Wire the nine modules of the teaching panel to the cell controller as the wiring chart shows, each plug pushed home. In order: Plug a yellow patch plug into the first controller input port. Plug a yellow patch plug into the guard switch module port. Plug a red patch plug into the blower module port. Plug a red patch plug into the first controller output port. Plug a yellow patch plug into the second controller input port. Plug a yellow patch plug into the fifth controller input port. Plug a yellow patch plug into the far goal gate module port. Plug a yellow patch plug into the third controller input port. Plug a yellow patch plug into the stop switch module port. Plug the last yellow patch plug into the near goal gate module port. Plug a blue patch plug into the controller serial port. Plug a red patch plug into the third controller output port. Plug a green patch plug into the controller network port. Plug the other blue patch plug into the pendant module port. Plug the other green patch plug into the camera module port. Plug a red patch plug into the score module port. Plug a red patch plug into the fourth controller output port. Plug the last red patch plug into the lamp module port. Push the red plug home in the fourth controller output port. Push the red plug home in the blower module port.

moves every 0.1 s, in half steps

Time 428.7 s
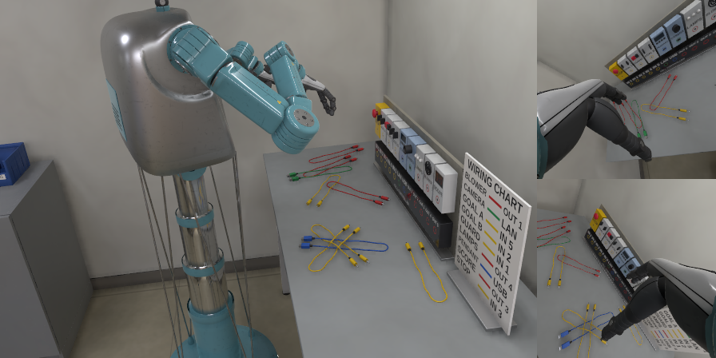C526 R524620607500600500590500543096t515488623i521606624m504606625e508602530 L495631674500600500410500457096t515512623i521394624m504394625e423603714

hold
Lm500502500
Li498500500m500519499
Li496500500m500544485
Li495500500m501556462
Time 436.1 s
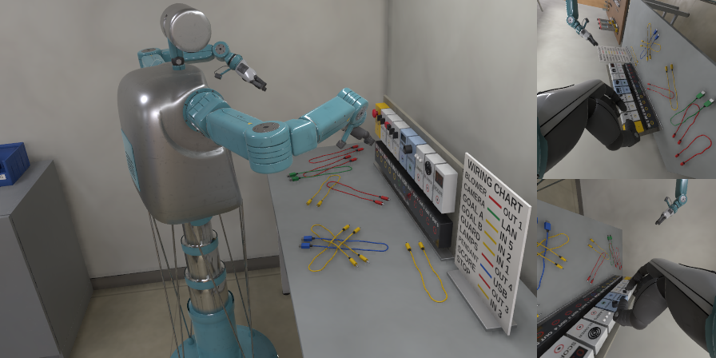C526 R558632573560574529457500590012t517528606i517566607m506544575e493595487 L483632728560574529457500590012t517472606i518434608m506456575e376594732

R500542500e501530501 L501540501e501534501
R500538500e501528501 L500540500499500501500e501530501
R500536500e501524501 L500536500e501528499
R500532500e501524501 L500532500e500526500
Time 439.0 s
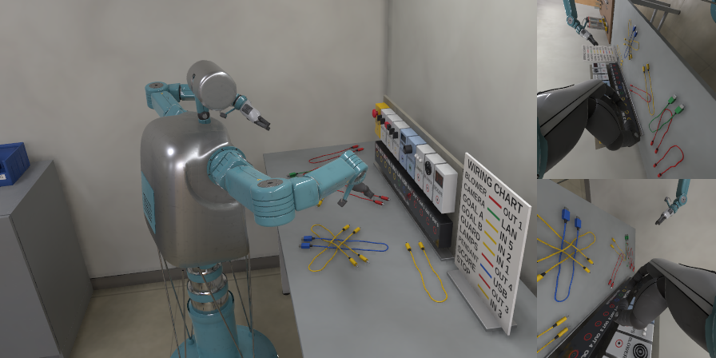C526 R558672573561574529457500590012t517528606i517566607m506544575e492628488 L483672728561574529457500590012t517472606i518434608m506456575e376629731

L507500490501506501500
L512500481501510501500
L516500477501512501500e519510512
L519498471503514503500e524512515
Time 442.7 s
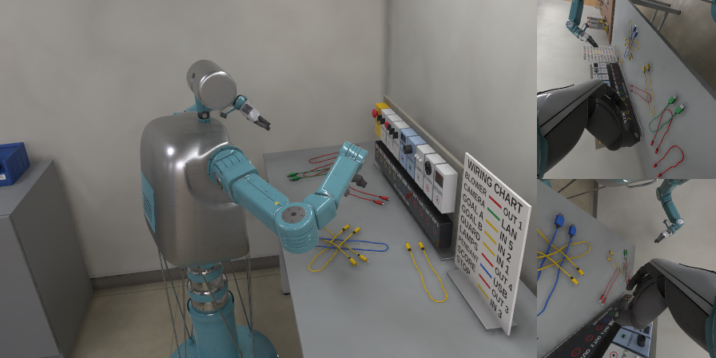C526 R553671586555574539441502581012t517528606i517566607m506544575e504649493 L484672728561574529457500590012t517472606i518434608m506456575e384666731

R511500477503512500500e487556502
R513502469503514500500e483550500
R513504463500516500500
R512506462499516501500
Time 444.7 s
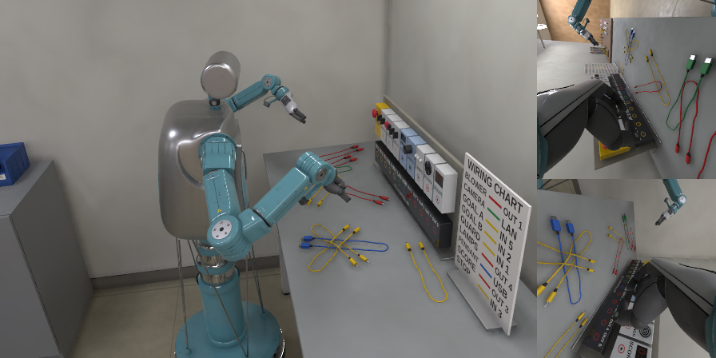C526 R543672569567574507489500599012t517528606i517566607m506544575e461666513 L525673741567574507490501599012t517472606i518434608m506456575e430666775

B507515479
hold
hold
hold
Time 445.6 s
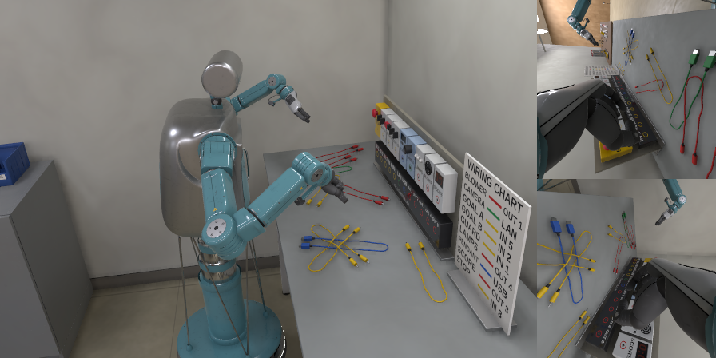C526 R542672568567574506492500600012t517528606i517566607m506544575e458666516 L528672740567574505492500600012t517472606i518434608m506456575e436666778

R514514500500516500500
R523522499500524500500
R528526499500530500500
R528528499500534500500
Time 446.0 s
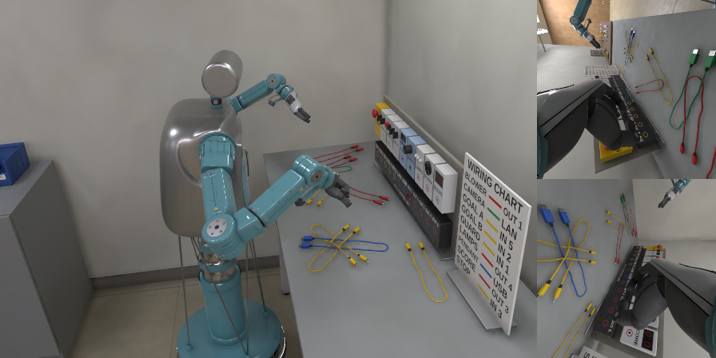C526 R547677568566575494508500600012t517528606i517566607m506544575e458666516 L528672740567574505492500600012t517472606i518434608m506456575e436666778

R527530498499536499500
R525530499499538499500
R523530499501536499500
R521530498501536499500
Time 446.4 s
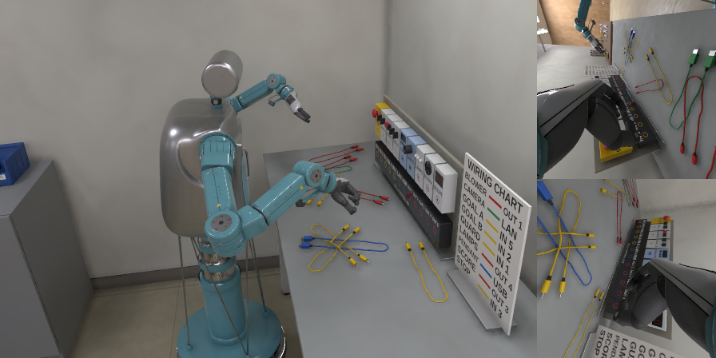C526 R552683567563574477535500594012t517528606i517566607m506544575e459663515 L528672740567574505492500600012t517472606i518434608m506456575e436666778

R518532498500538500500
R514532497500538500500
R510530498500536500500
R506530497500536500500
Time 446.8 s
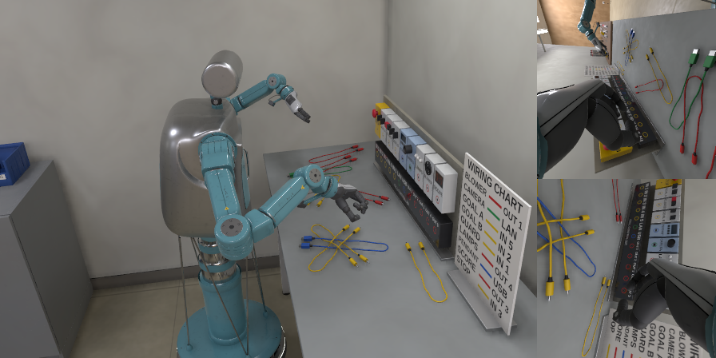C526 R555690566554575461559500581012t517528606i517566607m506544575e464669518 L528672740567574505492500600012t517472606i518434608m506456575e436666778

R498530496499538499500
R490532496499538499500
R483530495500536500500
R479530493500536500500
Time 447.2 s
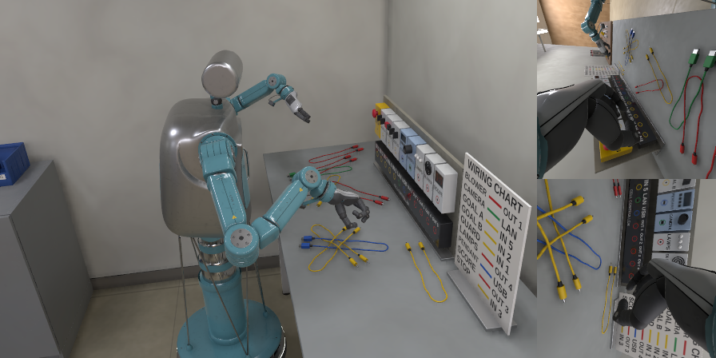C526 R553697564541574447579500561012t517528606i517566607m506544575e467680525 L528672740567574505492500600012t517472606i518434608m506456575e436666778

R477534495500538500500
R479550496500536500500
R482566496499530499500
R487568496497520500500
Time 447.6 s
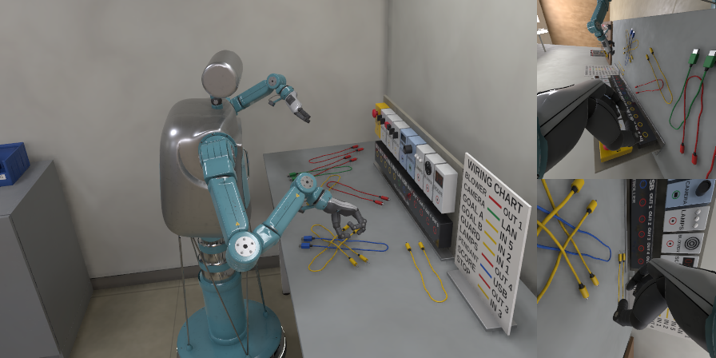C526 R548707563527574439592499539012t517528606i517566607m506544575e466690531 L528672740567574505492500600012t517472606i518434608m506456575e436666778

R494556497
R499534499500502500500
hold
R500502500
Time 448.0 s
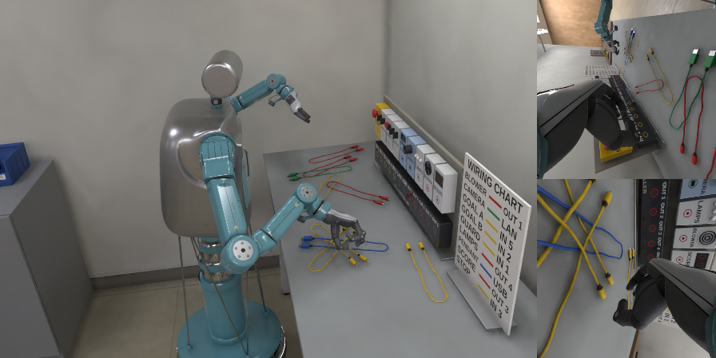C526 R547715562524574437594500535012t517528606i517566607m506544575e463693533 L528672740567574505492500600012t517472606i518434608m506456575e436666778

R500500500
hold
hold
R500518500501498501500
R499534499501496501500
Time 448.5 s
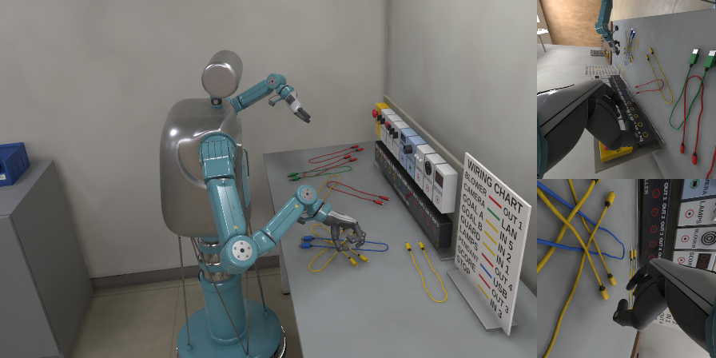C526 R547718562524575438593500536012t517528606i517566607m506544575e463693533 L528672740567574505492500600012t517472606i518434608m506456575e436666778

R497542500500496500500
R497540500
R496532499
R494524497
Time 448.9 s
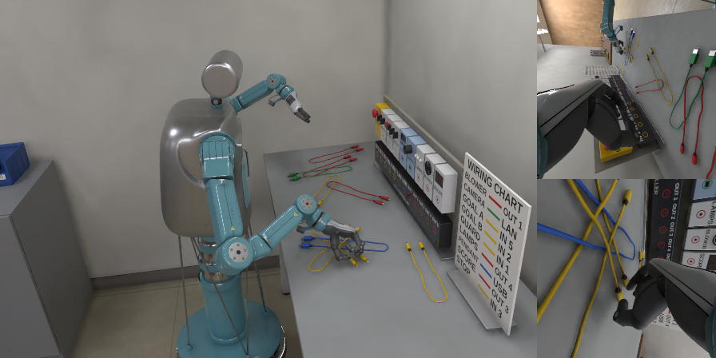C526 R546725562525574438593500538012t517528606i517566607m506544575e459694534 L528672740567574505492500600012t517472606i518434608m506456575e436666778

R490514496
R484508493
R483504492
R486506495
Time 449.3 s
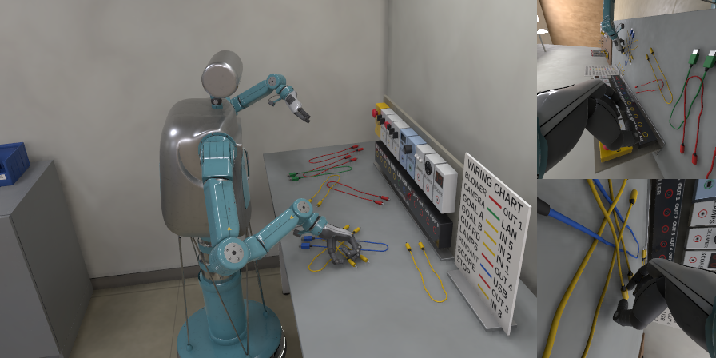C526 R543727561525574438593500538012t517528606i517566608m506544575e456693532 L528672740567574505492500600012t517472606i518434608m506456575e436666778

R493504496
hold
hold
hold
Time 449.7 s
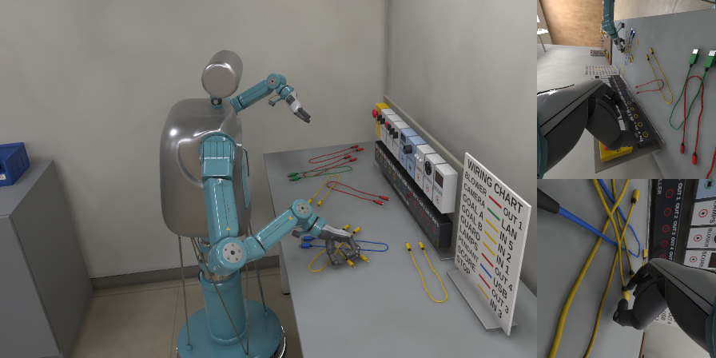C526 R542727561525574438593500538012t517528606i517566608m506544575e455692532 L528672740567574505492500600012t517472606i518434608m506456575e436666778

R500502500
R500504500
R500506500
R500506500
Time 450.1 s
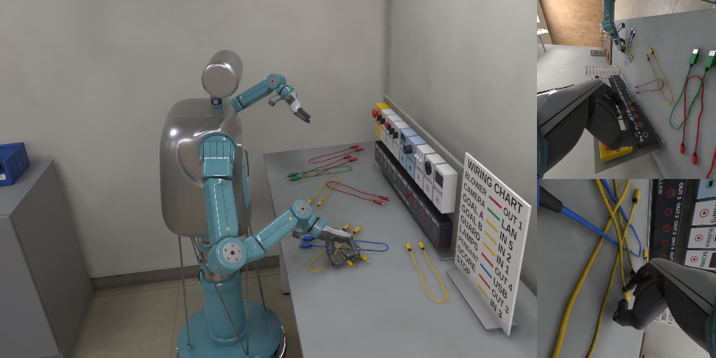C526 R543728560525574438593500538012t517528606i517566608m506544575e455693532 L528672740567574505492500600012t517472606i518434608m506456575e436666778

hold
R499504501
R499506501
R500506500
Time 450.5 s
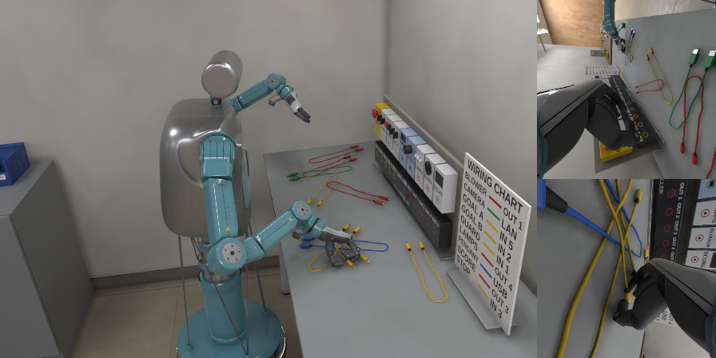C526 R542729561525574438593500538012t517528606i517566607m506544575e455693532 L528672740567574505492500600012t517472606i518434608m506456575e436666778

R500500500
Ri500499500
hold
hold
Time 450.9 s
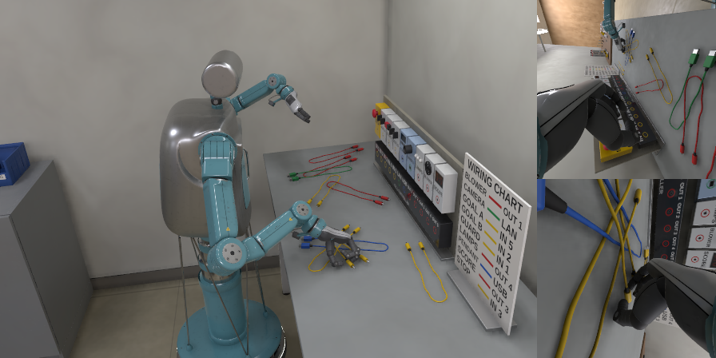C526 R542729561525574438593500538012t517528606i517566607m506544575e455693532 L528672740567574505492500600012t517472606i518434608m506456575e436666778

hold
Ri500500501
Rt501501500i500499500
Rt501505500i501495500
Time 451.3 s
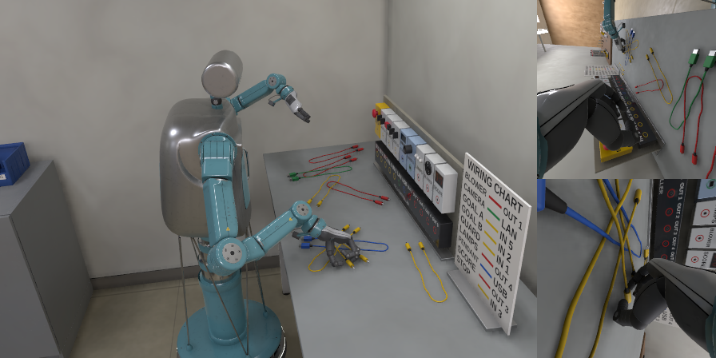C526 R542729561525574438593500538011t517528606i517565608m506544575e455693532 L528672740567574505492500600012t517472606i518434608m506456575e436666778

R500504500
Ri500495500
Ri500495500
R499504499t500501500
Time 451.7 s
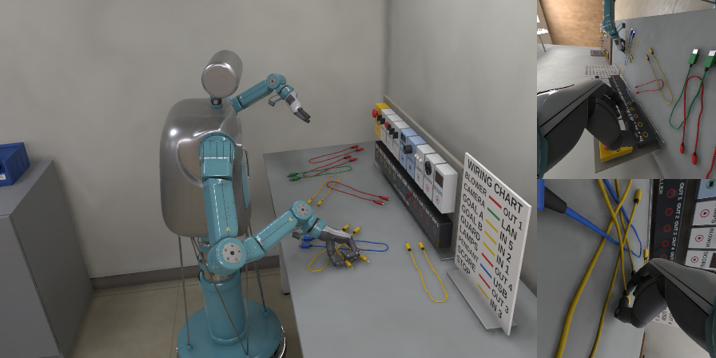C526 R543729561526574438593500538004t517533606i518560608m506544575e455693532 L528672741567574505492500600012t517472606i518434608m506456575e436666778

Rt500502500i500495500
Rt500500501i500500501
Rt501503498i501496498m500500498
Rt501509495i502491495m500500497
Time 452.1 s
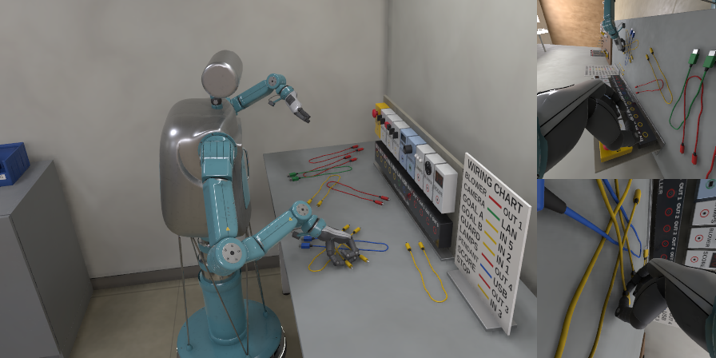C526 R543729561526574438593500538002t518534606i518558607m506544574e455693532 L528672740567574505492500600012t517472606i518434608m506456575e436666778

Rt502515492i503486491m500500497
Rt502514493m500500497
Rt502515492i503485491m500500497
Rm500500497
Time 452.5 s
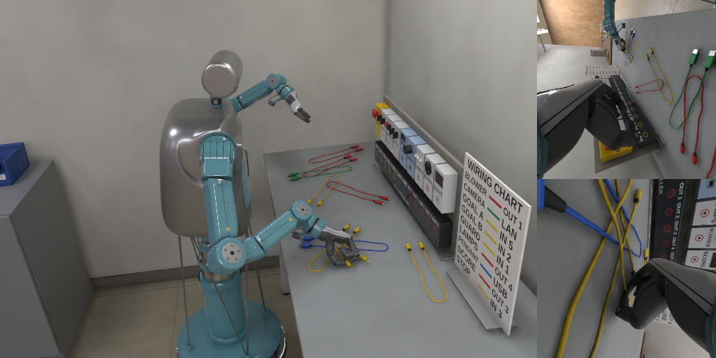C526 R543729561525574438593500538001t518535606i518558607m506544570e454693532 L528672740567574505492500600012t517472606i518434608m506456575e436666778

Rm500500497
R500504500499498501500m500500497e515482484
Re530458468
Rm500500497e539448465
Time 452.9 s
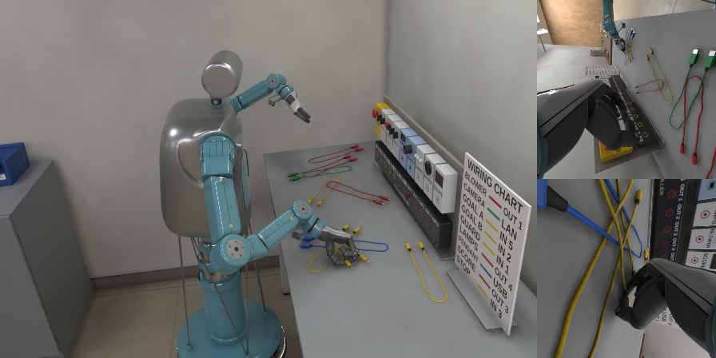C526 R543729561526574438592500539001t518534606i518558607m506544567e458689529 L528672740567574505492500600012t517472606i518434608m506456575e436666778

Re540448469
Rm500500497e539450474
Re536454479
Re534458485
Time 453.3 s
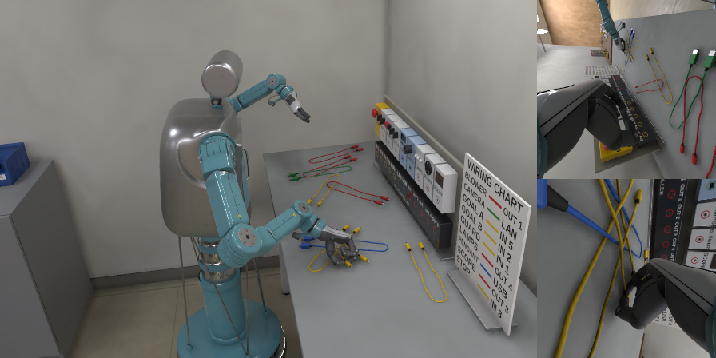C526 R543729561526574438592500539001t518535606i518558607m506544563e466678523 L528672740567574505492500600012t517472606i518434608m506456575e436666778

Rm500501499e532460489
Re530464492
Re528466494
Re527468495
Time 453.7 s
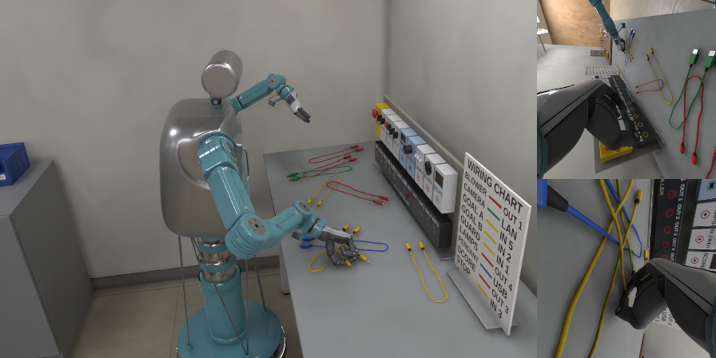C526 R543729561526574438592500539002t518534606i518558607m506545563e472670521 L528672740567574505492500600012t517472606i518434608m506456575e436666778

Re525470497
Re524472498
Re523474499
Re523476502
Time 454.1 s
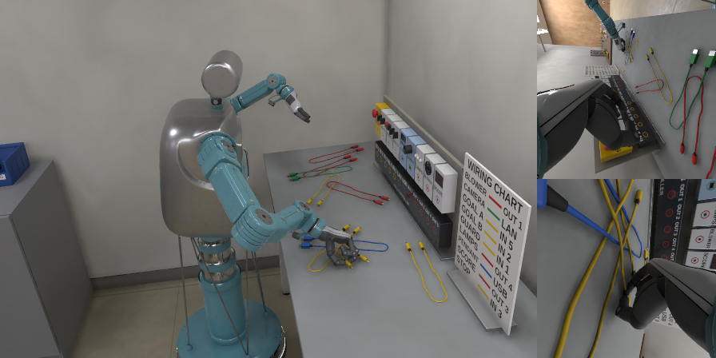C526 R543729561526574438592500539002t518535606i518558607m506545563e477664520 L528672740567574505492500600012t517472606i518434608m506456575e436666778

Re523476502
Re524474504
Re524474504
Re524476506
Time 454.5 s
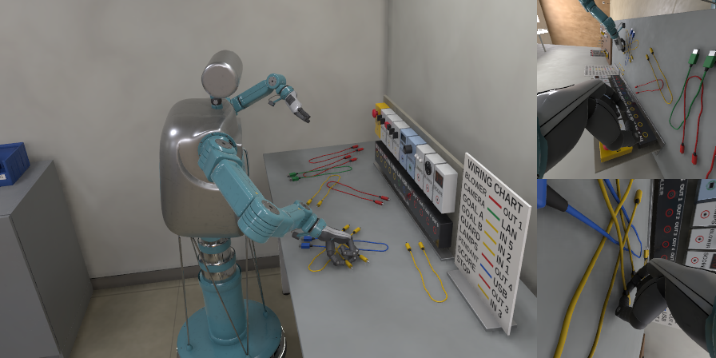C526 R543729561526574438592500539002t518535606i518558607m506545563e482659521 L528672741567574505492500600012t517472606i518434608m506456575e436666778

Re526474508
Re527472509
R499496499500502500500
R499482499
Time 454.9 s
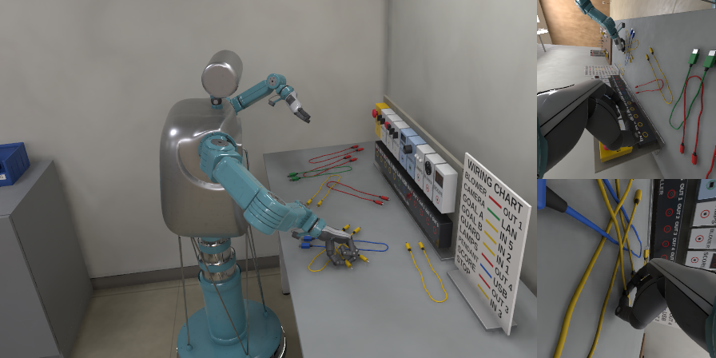C526 R542728561525574438592500538002t518534606i518558607m506545563e486654522 L528672740567574505492500600012t517472606i518434608m506456575e436666778

R496462504500506500500t501513493i503486492
R489442514500510500500t500509495i502490495
R482434527500520500500t500506497i501493497m500501499
R474440536500530500500t500507496i502492496e552492530
